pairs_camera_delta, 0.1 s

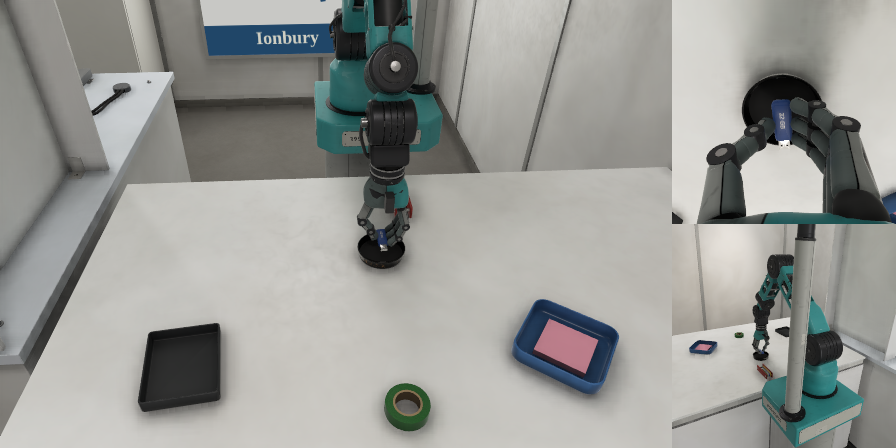R 87 18 937, 0 79 61, 100 -3 4, 14, tips 0 -16 122, 19 13 123, 0 13 123, -19 13 123. Camera 635, 0 -79 -61

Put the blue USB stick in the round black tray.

position x=+0 y=+1 z=+2 grip=-13 thumb thumb_x=+0 thumb_y=+9 thumb_z=-3 index index_x=+0 index_y=-5 index_z=-1 middle middle_x=+0 middle_y=-5 middle_z=-1 ring ring_x=+0 ring_y=-4 ring_z=-1
